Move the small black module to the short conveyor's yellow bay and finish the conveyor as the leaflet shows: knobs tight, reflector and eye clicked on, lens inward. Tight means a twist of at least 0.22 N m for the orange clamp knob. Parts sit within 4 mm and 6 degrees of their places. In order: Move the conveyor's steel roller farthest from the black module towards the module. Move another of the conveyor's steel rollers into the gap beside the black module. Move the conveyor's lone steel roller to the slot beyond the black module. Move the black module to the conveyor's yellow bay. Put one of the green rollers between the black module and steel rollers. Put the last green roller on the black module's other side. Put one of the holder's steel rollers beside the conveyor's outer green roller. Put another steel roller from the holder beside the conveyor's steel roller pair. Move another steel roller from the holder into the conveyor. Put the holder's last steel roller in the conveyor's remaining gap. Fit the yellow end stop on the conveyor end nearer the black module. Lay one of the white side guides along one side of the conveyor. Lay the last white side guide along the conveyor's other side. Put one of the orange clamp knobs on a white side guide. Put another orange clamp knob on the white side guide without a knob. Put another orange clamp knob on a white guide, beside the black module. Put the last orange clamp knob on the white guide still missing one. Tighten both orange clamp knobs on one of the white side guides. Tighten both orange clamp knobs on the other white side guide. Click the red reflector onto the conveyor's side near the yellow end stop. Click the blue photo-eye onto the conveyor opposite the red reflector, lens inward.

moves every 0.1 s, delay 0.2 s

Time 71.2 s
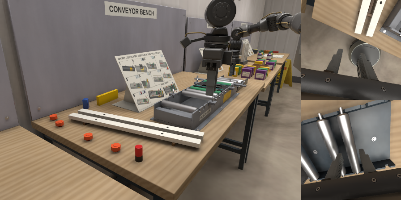C519 R649584623500600500560500580039e693491589 L541547395500600500542500591039e548460337

R500513500
R500506499
hold
R500501500
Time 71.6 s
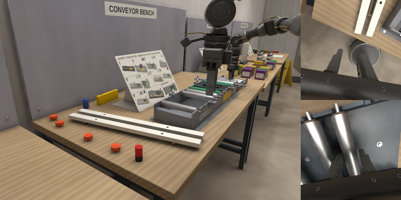C519 R649594623500600500560500580039e692496589 L541547396500600500542500591039e548461337

R501500500501500500461
R501500500
R500500500500500500500
R500500500
